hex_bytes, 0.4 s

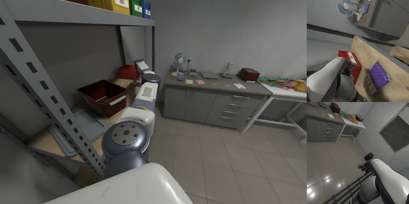R 362 93 86, 0 100 0, 94 0 34, 96, tips 15 -12 123, 21 106 124, 4 106 125, -13 107 122, -28 104 102. L -146 391 914, -51 83 24, -40 1 -92, 71, tips 15 12 123, 16 -104 124, 6 -44 76, -10 -40 66, -21 -39 59. Base. Camera 464, 0 59 81, 100 0 0

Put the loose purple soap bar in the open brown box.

8008008008008008000008008008008008008008008008008008008008008008008378078668008008005008047B780780283F80E80C8067EF800800800800800800800800800
